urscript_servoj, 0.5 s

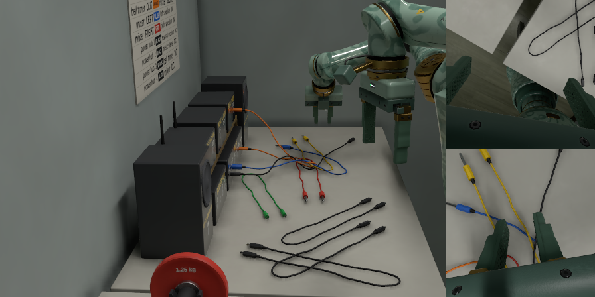R joints 75 116 -74 118 104 -107 150, 256 -641 118, -16 -44 -88, -94 33 0, 30. L joints 147 43 -111 102 161 -115 93, 470 214 302, 0 0 -100, 0 -100 0, 110. Torso joints 231. Base. Camera 935 1148 622, -19 -94 -30, -98 21 -4
servoj([1.3052, 2.0160, -1.2882, 2.0538, 1.8220, -1.8630, 2.6182]) # right
rq_move(186) # right
servoj([2.5614, 0.7459, -1.9339, 1.7816, 2.8124, -2.0145, 1.6223]) # left
rq_move(0) # left
set_torso([0.231])
set_base([0.000, 0.000, 0.0000])

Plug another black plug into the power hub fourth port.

servoj([1.3012, 2.0844, -1.5021, 1.7724, 1.8395, -1.7030, 2.6968]) # right
servoj([2.5627, 0.7456, -1.9339, 1.7825, 2.8127, -2.0149, 1.6236]) # left
set_base([0.000, 0.000, -0.0001])
